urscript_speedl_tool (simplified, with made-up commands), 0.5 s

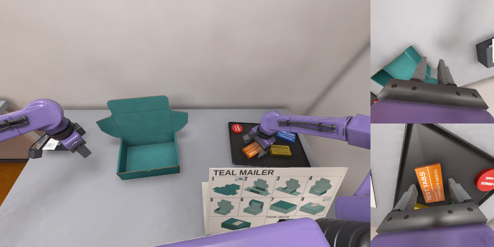R 338 709 388, 0 100 0, -49 0 87, 79. L -378 543 285, 0 100 0, -79 0 61, 30. Base. Head -9 53. Camera 740, 0 80 60, 100 0 0

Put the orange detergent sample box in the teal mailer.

right: speedl(in_tool([-0.001, -0.001, 0.008, 0.00, 0.00, 0.00]), a=5)
right: rq_move(42)
left: speedl(in_tool([0.000, 0.000, 0.000, 0.00, 0.00, 0.00]), a=5)
left: rq_move(174)
set_base([0.000, 0.000, 0.000])
set_head([0.00, 0.00])
